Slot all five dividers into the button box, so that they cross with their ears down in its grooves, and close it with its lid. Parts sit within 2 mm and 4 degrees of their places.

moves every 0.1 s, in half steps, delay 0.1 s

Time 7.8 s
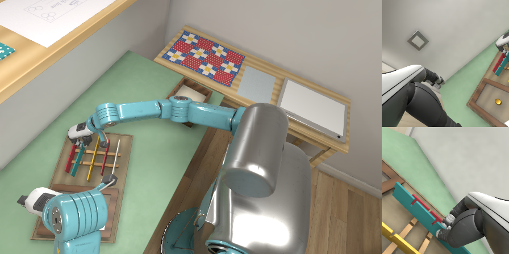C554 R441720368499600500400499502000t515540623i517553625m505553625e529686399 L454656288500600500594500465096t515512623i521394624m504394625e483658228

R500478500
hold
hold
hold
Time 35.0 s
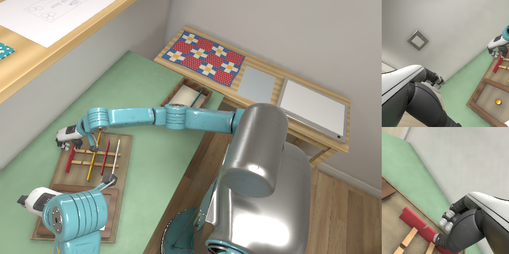C554 R430722365493600500400493502017t515531624i521562625m504563625e526687389 L454656288500600500594500465096t515512623i521394624m504394625e483658228

hold
hold
R490508497499500492500e489474482
R484516496500500486500
R488518496500500484500
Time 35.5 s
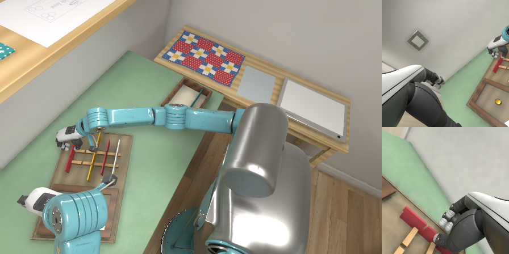C554 R430723365495600500400495502017t515531624i521562625m504563625e525685387 L454656288500600500594500465096t515512623i521394624m504394625e483658228

R498520500500500488500
R502522500501500494500e494486483
R502524500500500498500
R500522498
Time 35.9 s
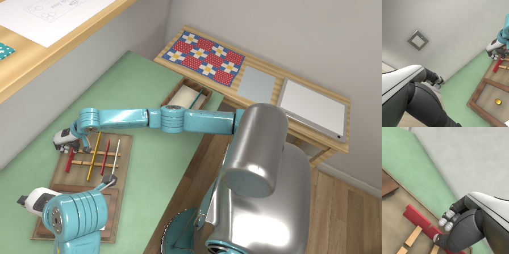C554 R429728364504600500400504502017t515531624i521562625m504563625e522679380 L454655288500600500594500465096t515512623i521394624m504394625e483658228

R500522498
R500512500
hold
hold
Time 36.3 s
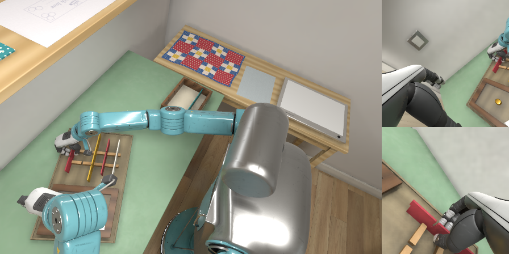C554 R429731364504600500400504502017t515531624i521562625m504563625e522680379 L454656288500600500594500465096t515512623i521394624m504394625e483658228

R500502500t500502500i500499500m500498500
Rt500504500i500496500m500496500
Rt500504500m500496500
Rt500504500i500496500m500495500
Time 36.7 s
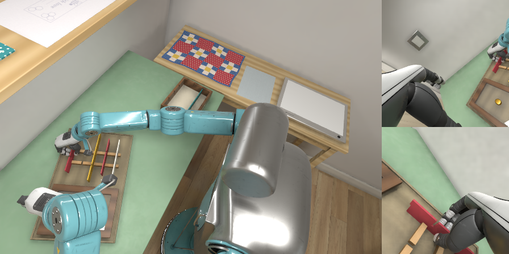C554 R429732364504600500400504502014t515533624i521561625m504561625e522680379 L454656288500600500594500465096t515512623i521394624m504394625e483658228

Rt500504500i500496500m500495500
Rt500504500i500496500m500495500
Rt500504500i500496500m500495500
Rt500502500i500496500m500495500
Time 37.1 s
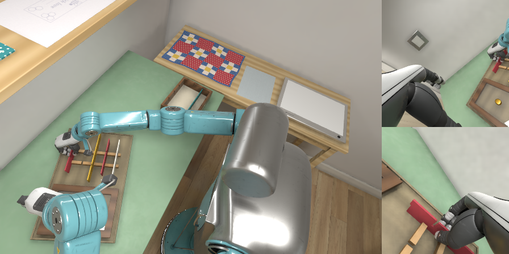C554 R429732364504600500400504502003t515537624i521556625m504555625e522680379 L454656288500600500594500465096t515512623i521394624m504394625e483658228

Rt500499500i500495500m501500500
Rt501505498i500499499m501499499
Rt501510497i500498498m500498498
Rt501513496i500496497m500497498
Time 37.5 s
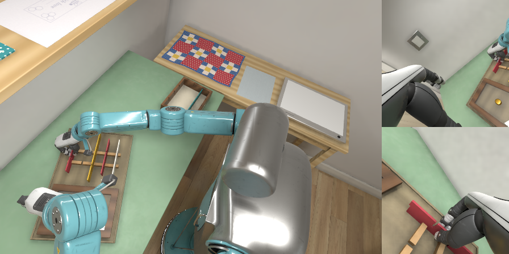C554 R429731364504600500400504502002t515537625i521553626m504553626e522680379 L454656288500600500594500465096t515512623i521394624m504394625e483658228

Rt501511497m500496498
Rt501509497
R500498500e499494508
R500494500
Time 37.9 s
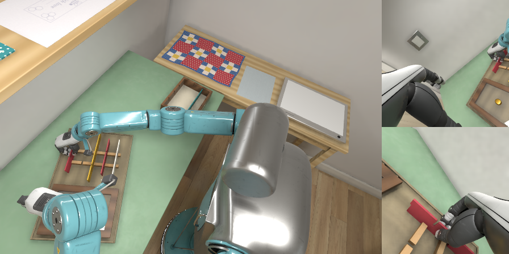C554 R429732364504600500400504502000t515539624i521554625m504554625e522680379 L454656288500600500594500465096t515512623i521394624m504394625e483658228

R500488500
R498482500
R498480500
R498480500e497482506
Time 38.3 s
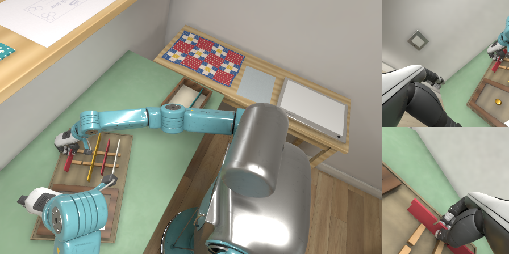C554 R429729364504600500400504502000t515539624i521554625m504554625e522678380 L454655288500600500594500465096t515512623i521394624m504394625e483658228

R498474500
R500462502e496472512
R502450502
R505440507e500460524
